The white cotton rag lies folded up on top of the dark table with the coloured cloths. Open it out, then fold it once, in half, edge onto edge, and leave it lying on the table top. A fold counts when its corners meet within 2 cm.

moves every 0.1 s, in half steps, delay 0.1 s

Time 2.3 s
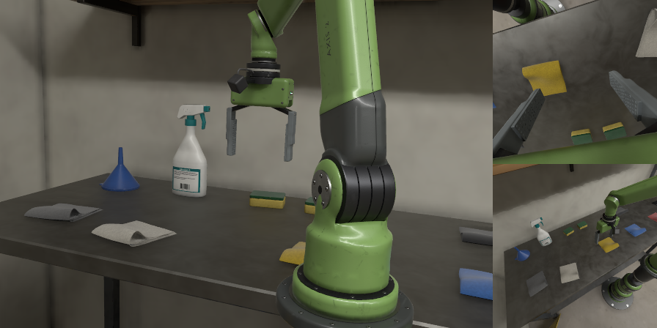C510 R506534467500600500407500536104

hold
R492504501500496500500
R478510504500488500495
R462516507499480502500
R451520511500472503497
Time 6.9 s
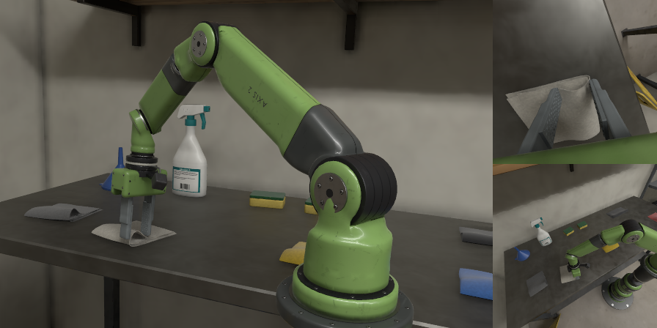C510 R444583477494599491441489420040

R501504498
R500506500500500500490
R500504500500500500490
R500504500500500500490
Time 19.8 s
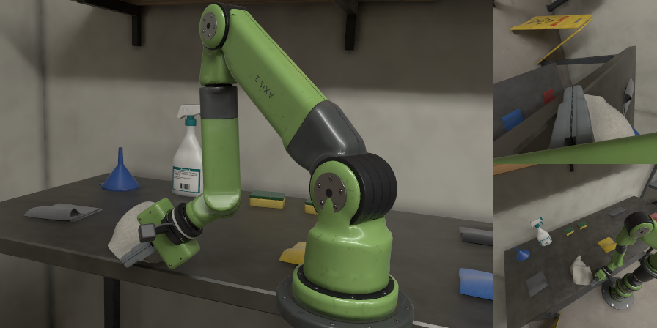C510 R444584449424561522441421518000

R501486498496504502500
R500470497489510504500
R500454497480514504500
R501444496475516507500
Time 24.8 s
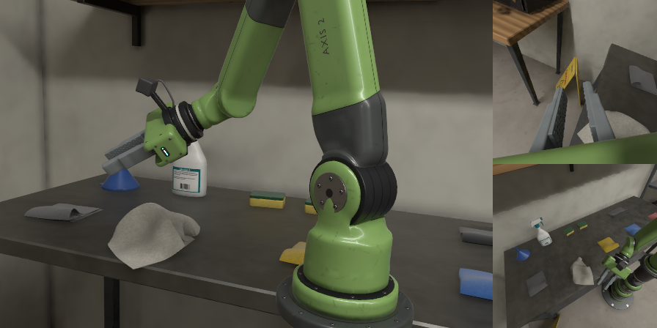C510 R440538436414551508482456588027

R499548510533484492500
R501548511533484492505
R499548510533482492500
R501550511533482492504
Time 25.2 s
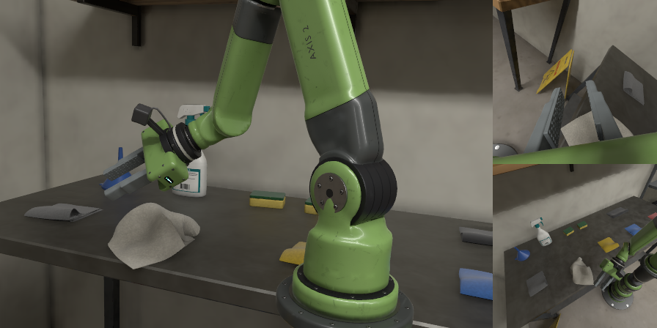C510 R440547438416553510472441575036

R502548513533484492500
R502548513533484492505
R500546513533484492500
R501556514529486491500
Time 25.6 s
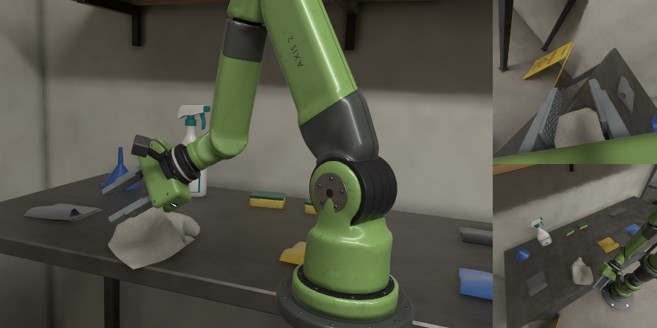C510 R440558440417555513459426554045

R505570512522492493500
R508588512514498496500
R509596508507504498500
R509590508501508498505
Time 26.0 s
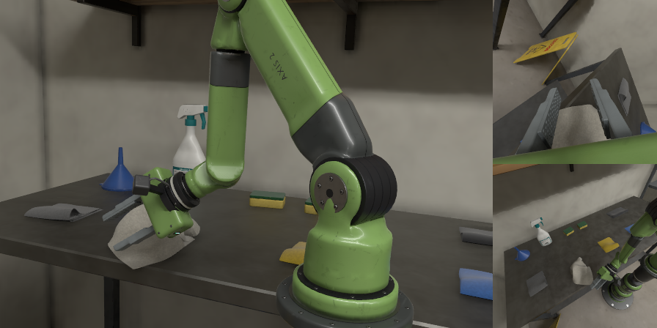C510 R441572443419556517454421541045

R506572505500506500500
R505546515500510500500
R508522531500516500497
R511506539500522500500
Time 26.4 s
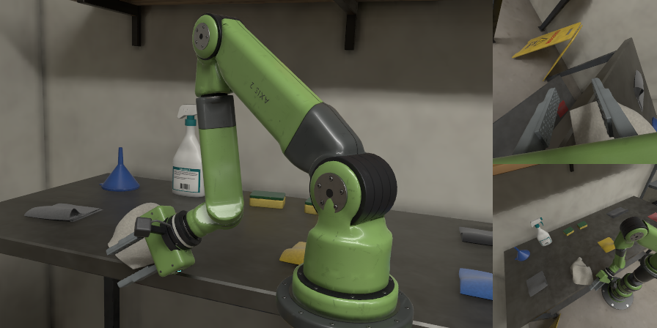C510 R442585445420556522457421544050

R513500540500522500500
R512500529500516500507
hold
R502500504500504500500
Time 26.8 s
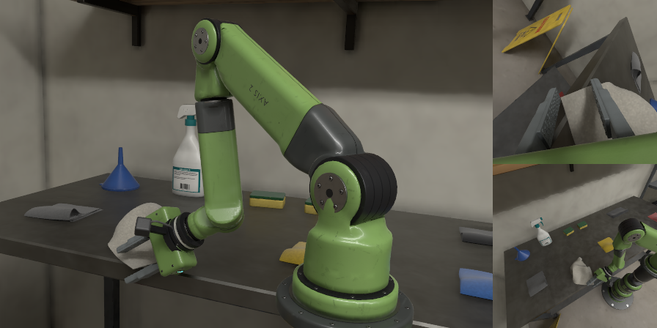C510 R444586452423556532463421549047

hold
hold
hold
hold
R495500496500498500490
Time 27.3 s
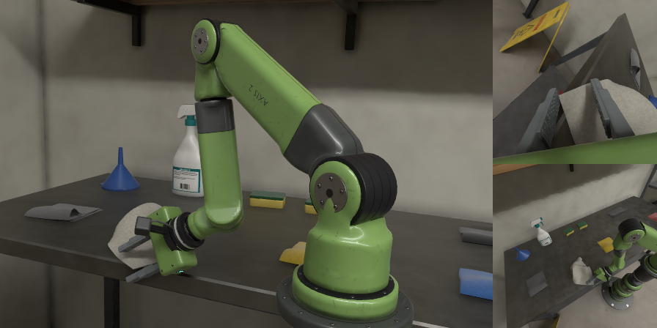C510 R444586452424556533463421549047

R494500492500498500481
hold
R498500496498500499472
R500502497
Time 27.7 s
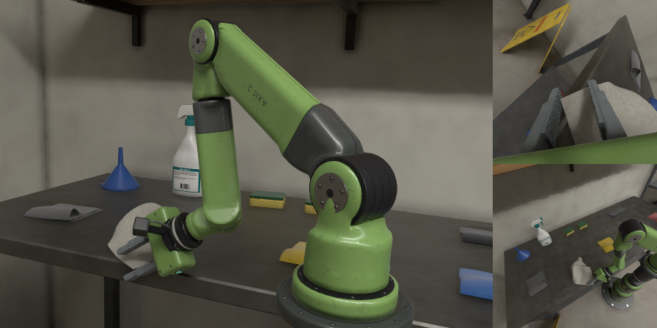C510 R444586451424556532463421549026

R500502497500500500484
R501504496
R501504493500500500488
hold
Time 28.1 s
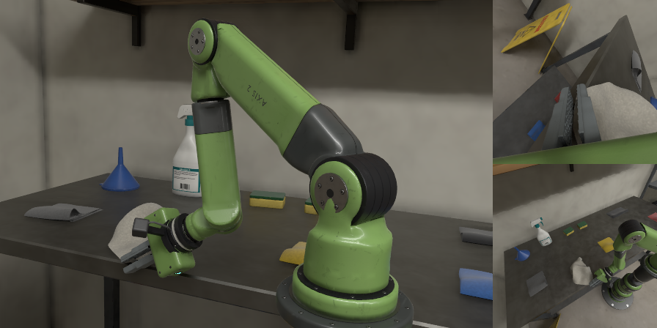C510 R444586450424556532463421549007

R501502496
hold
hold
hold
R500482500493502502500
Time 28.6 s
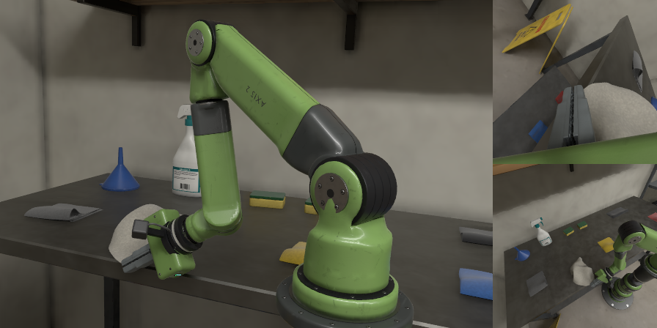C510 R444586449424556532463421549002

R501460498486506504500
R503438497479508506500
R502426494474510509500
R502414494470510511500
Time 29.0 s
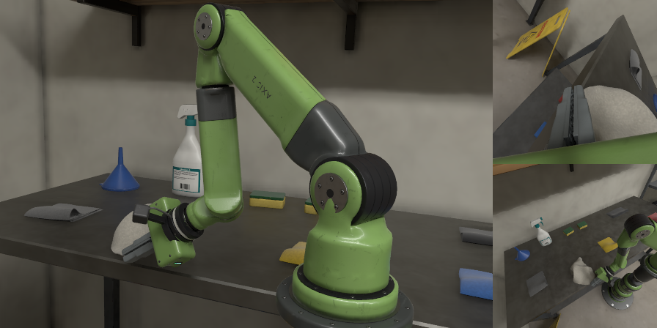C510 R444580449423557530466425557002

R501408493467512511500
R501406490467514511500
R501408490465516512500
R499418489467516511500
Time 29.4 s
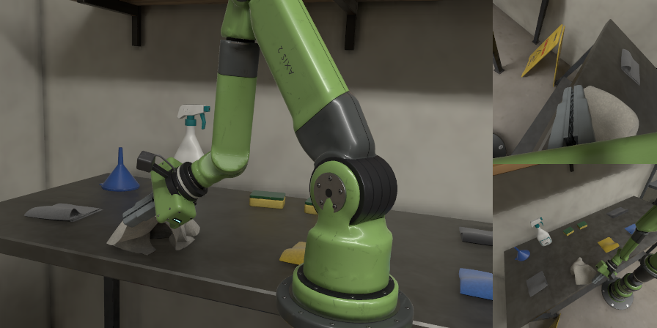C510 R444562448422557523476437574002

R499424489468518512500
R496428489468520512500
R496428489468520512500
R498428487468520512500
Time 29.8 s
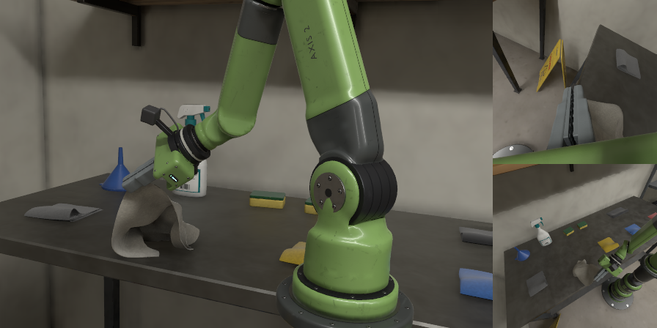C510 R444544445420556521493456590002

R497428485468520512500
R496428486468520512500
R498428487468520512500
R498426487468520512500
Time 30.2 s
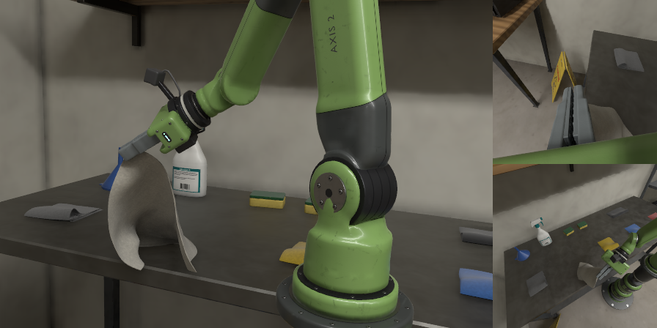C510 R444530442418554520508476597002

R496426486468520512500
R496428486468520512500
R496434483468520512500
R492454472471510515500
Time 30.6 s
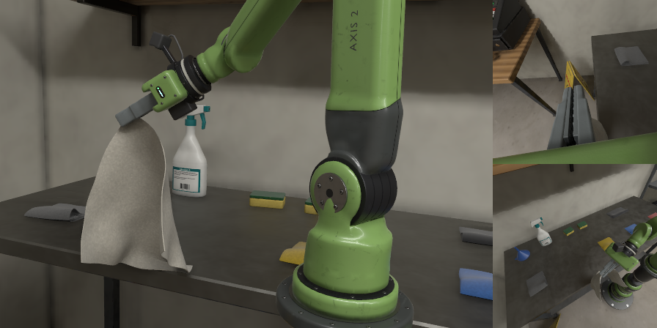C510 R443515440417551520522498597002

R486474461476498519500
R482494453481488518500
R483504456486486517500
R491506471491490511500
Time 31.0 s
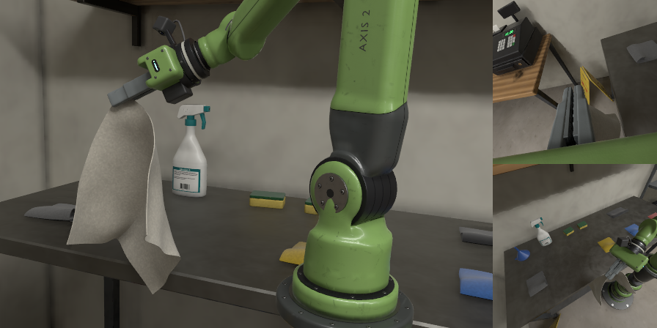C510 R441511432411544511520516597002

R496502489
hold
hold
hold
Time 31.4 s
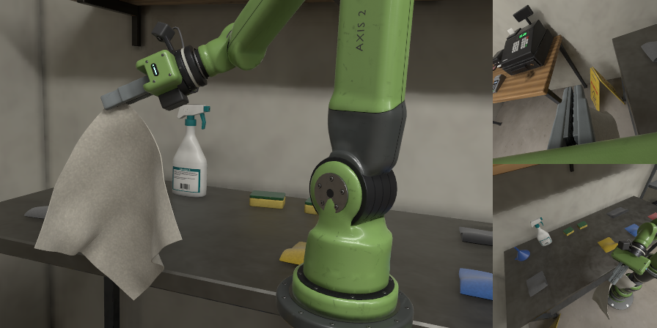C510 R440511429409541507516519597002

hold
hold
hold
hold
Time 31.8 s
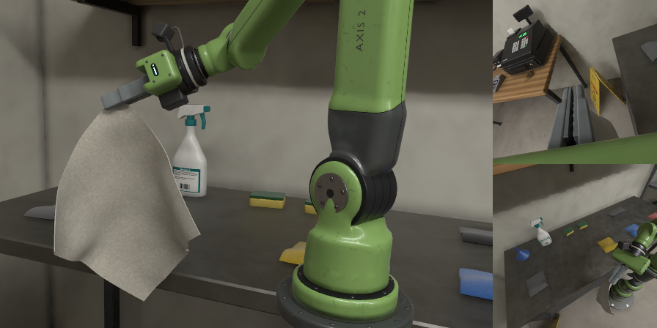C510 R440511430409541507516519597002

hold
hold
hold
hold
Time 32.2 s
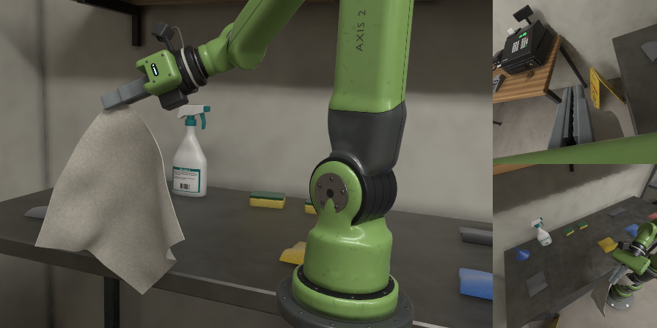C510 R440511430409541507516519597002

hold
R501524498
R501548498500498497500
R501574498501496496500
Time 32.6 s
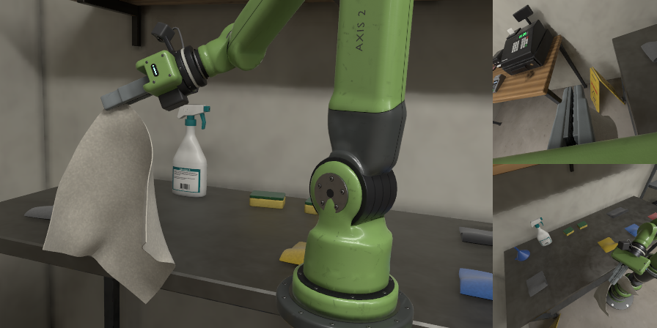C510 R440514429409542507516519597002

R502588501500496494500
R500598503500498494500
R499602502498496493500
R498602499498494490500
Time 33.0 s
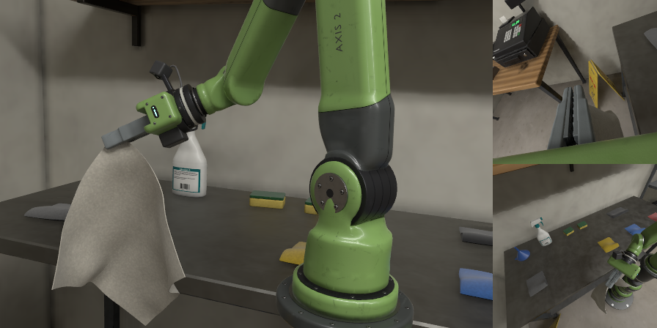C510 R440532430411545505515518597002

R500600497496490489500
R501602498498490490500
R501604498498494493500
R500604500501498496500
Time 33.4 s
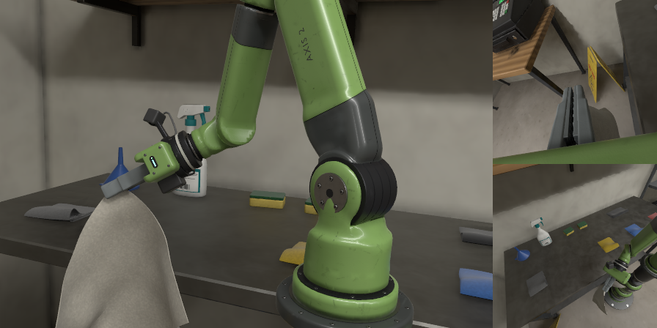C510 R440552429414550499510519598002

R499602502503500497500
R501596508504504495500
R507586517504508493500
R515562537506518490500
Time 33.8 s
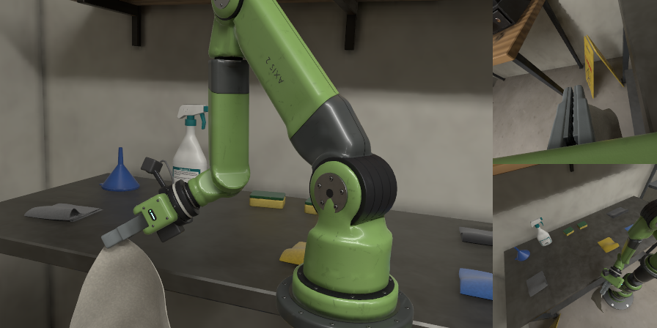C510 R440570430415552500511518598002

R523542557509528487500
R528524569510532485500
R532520573509532487500
R536512581510520488500
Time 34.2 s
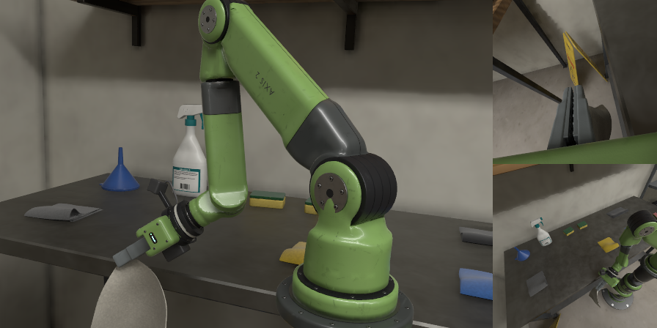C510 R444580441421559518530510595002

R539506587512508492500
R538500594511500494500
R535502594510500495500
R534500595
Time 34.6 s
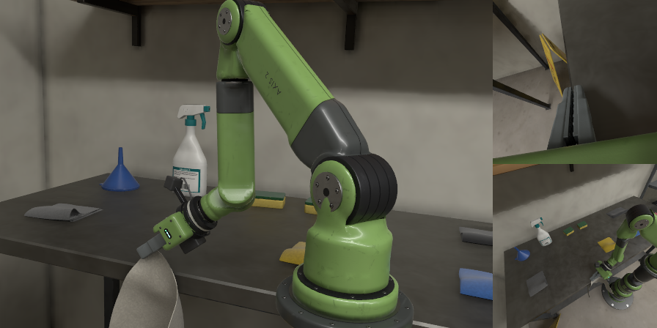C510 R452581459426561527536502593002

R537500595
R538500594
R536502592
R535500594
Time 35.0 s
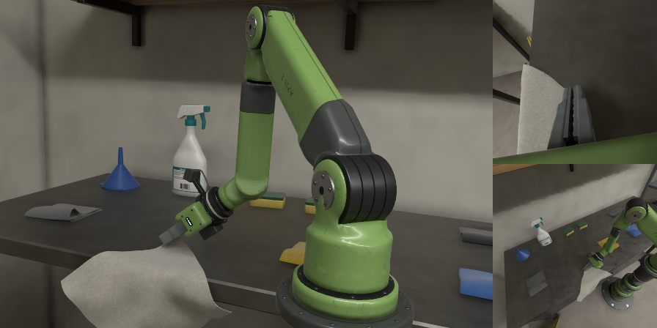C510 R459582478426561528536500593002

R534500598
R533502597
R533502597
R533502597
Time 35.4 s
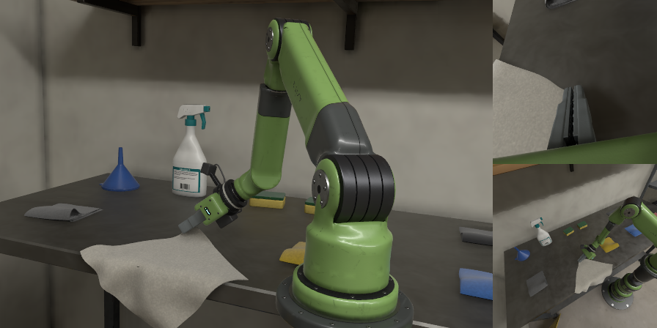C510 R465582497426561528536500593002

R533502600
R533500600
R536496600
R534496595
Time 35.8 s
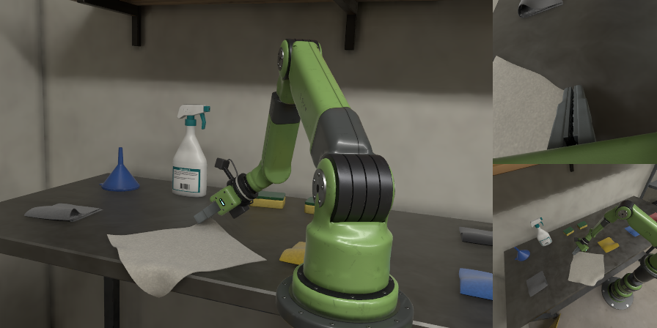C510 R472582517426561528536500593002

R532498591
R527500579
R523500562
R511498536
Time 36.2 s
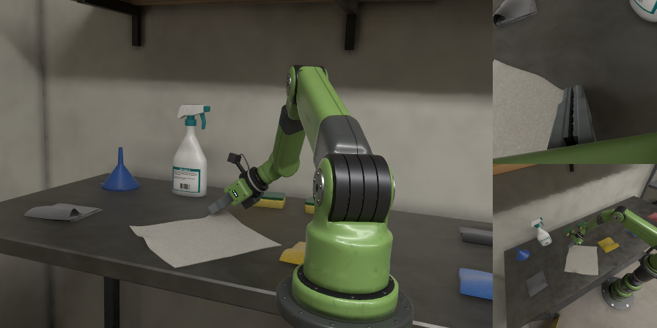C510 R478582534426561528536500593002

hold
R500500503
hold
hold
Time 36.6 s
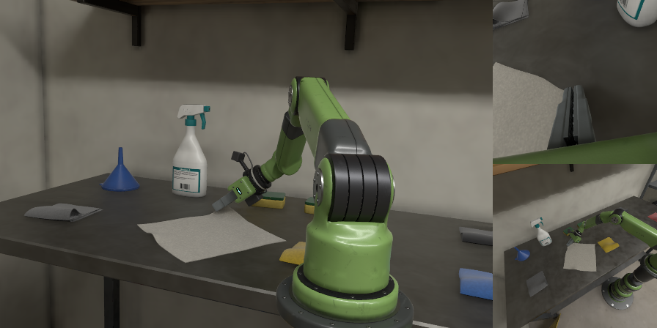C510 R479582537426561528536500593002

R506494508500500500529
R513488516500500500536
R520478528
R521468537500500500540
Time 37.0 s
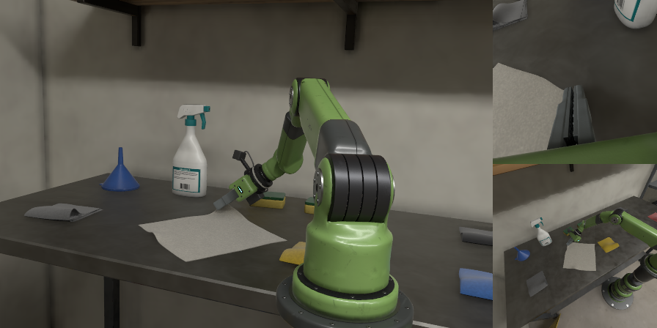C510 R481580539426561528536500593007

R525448532500500500534
R527430518501498498527
R524422494501494496500
R515434476501488490500
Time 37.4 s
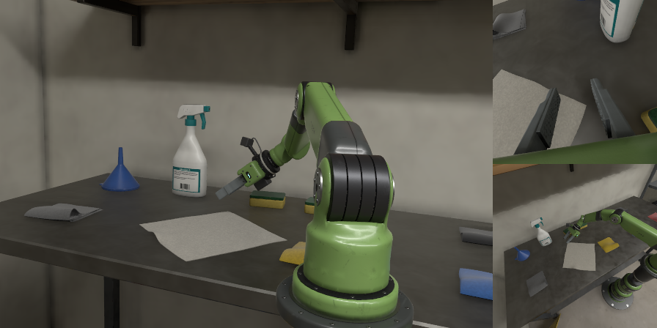C510 R486569544427562528535499594053

R507456461499482483500
R501474453498476477503
R498482448495472475500
R499486449495472475500
